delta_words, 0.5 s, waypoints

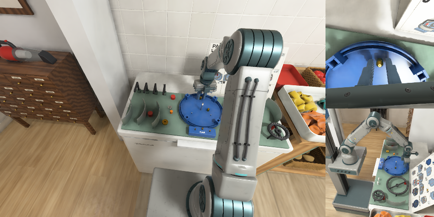R 228 615 576, 0 100 1, 99 0 13, 23. Base. Camera 660, 0 78 62, 100 0 0

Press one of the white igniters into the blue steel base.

R right 12 up 35 near 14 open 3 B500500500
